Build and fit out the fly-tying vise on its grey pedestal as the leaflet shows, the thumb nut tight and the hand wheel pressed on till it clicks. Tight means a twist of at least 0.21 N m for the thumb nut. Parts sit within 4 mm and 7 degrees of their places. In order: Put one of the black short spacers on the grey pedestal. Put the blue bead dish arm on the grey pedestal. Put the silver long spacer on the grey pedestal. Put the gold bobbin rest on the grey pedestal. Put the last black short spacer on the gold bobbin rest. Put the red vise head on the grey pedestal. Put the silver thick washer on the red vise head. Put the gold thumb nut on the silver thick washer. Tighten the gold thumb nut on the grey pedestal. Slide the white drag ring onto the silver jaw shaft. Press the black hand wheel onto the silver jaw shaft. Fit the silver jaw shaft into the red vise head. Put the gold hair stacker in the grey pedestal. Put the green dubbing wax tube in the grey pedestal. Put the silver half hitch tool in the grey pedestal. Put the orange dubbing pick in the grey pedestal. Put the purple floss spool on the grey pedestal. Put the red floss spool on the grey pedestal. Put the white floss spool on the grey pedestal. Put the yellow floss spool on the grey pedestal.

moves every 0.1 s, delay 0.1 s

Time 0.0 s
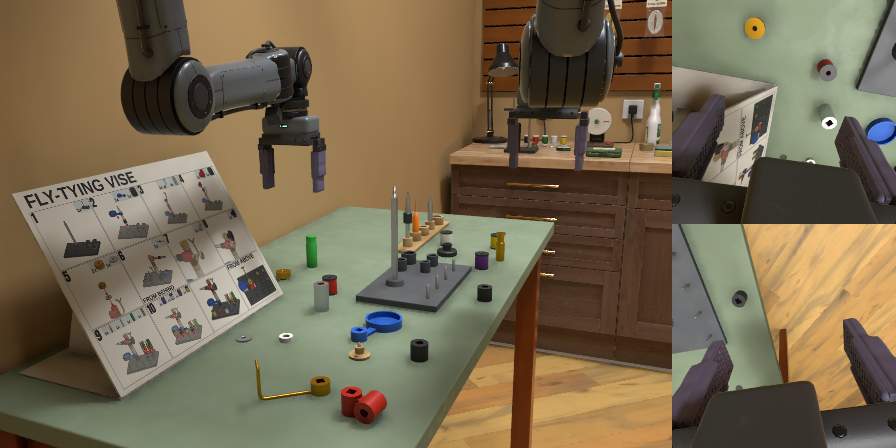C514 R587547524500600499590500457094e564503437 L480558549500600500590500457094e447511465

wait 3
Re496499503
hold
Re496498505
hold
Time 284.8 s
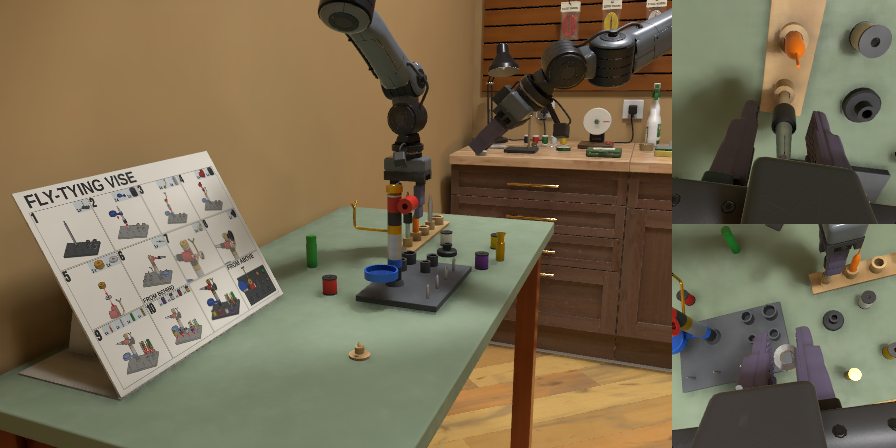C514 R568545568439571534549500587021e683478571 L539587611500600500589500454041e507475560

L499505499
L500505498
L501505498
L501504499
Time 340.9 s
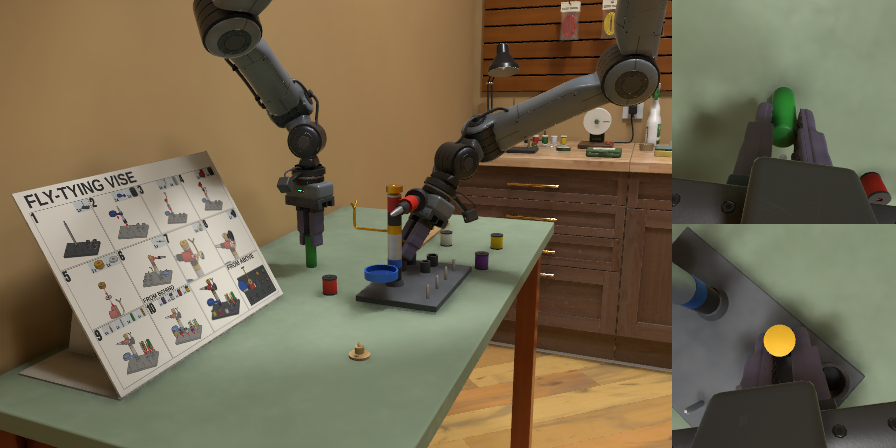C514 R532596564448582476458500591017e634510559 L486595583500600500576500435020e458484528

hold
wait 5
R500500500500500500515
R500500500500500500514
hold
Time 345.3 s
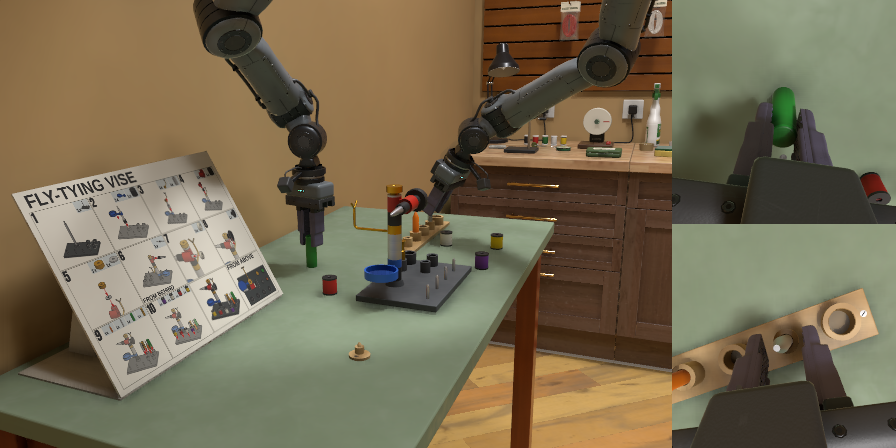C514 R557594647460587528558500581031e631502575 L486595583500600500576500435020e458484528

hold
hold
L500491500
L500481500
L502471501
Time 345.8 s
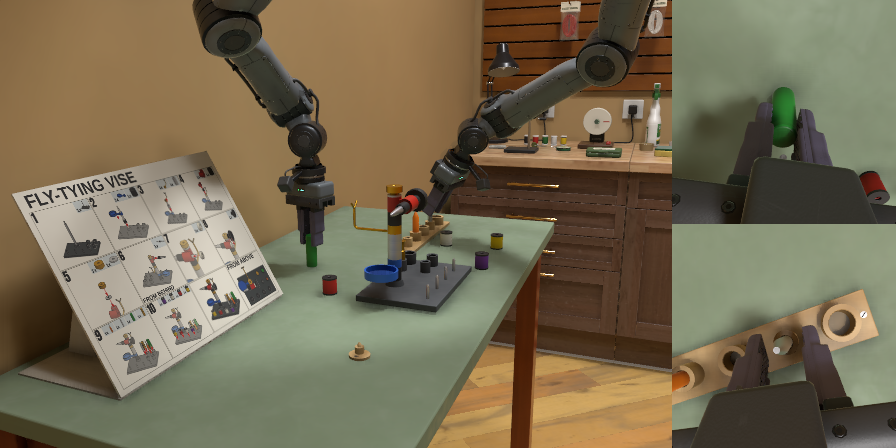C514 R557594647460587528558500581031e630502575 L486593583500600500576500435020e457484527

L508466500500501500500
L521472497500503500500
L532484494499504500500
R501500500 L538493493499505500500
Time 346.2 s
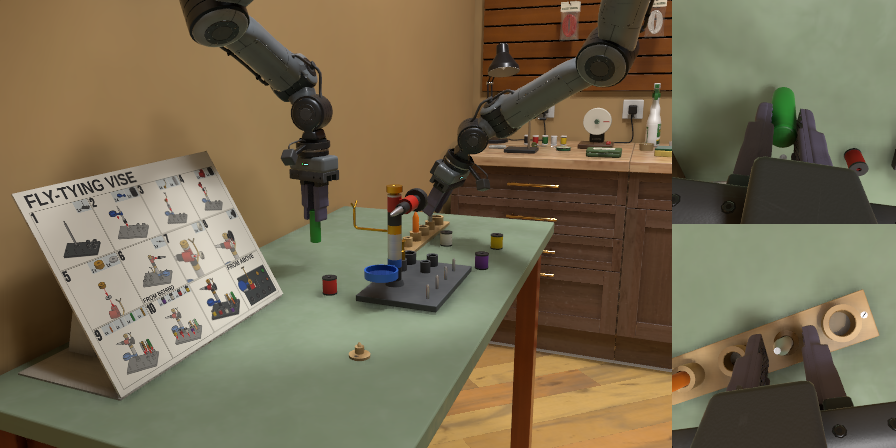C514 R557594647460587528558500581031e630502575 L490580583500600500575500434020e453480527

L538498492500505500500
L538500491500505500500
R500500500 L539501491500506500500
L540500493500506500500e519506513
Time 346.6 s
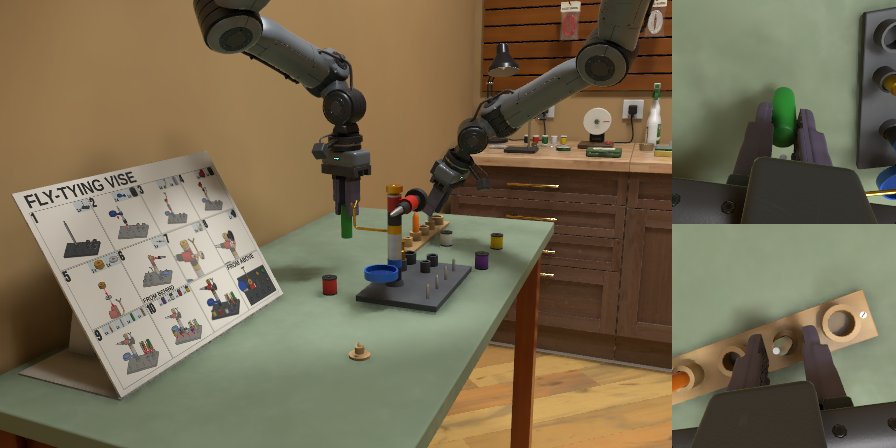C514 R557594647460587528558500581031e630502575 L507578579500600500570500428020e459483530

L540499494500505500500
L540498494500505500500
L539500493500505500500
L534504494500504500500
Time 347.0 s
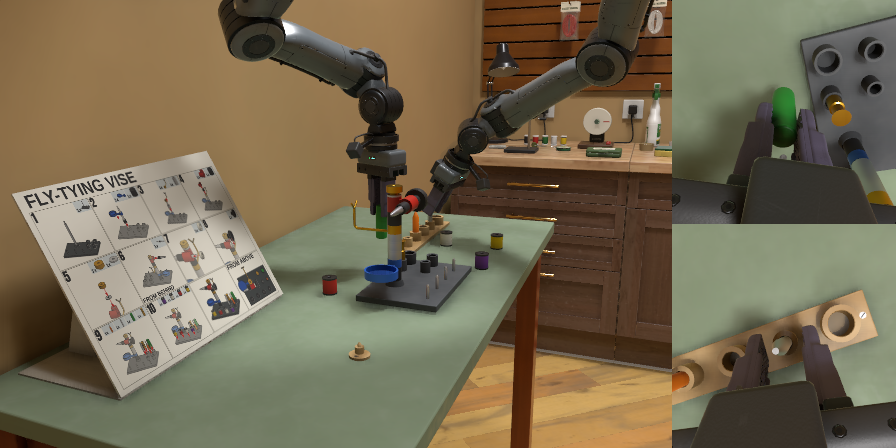C514 R557594647460587528558500581031e630502575 L525578577500600500563500423020e468486536

L525508495500503500500
L513511497
L504512499
L500510500
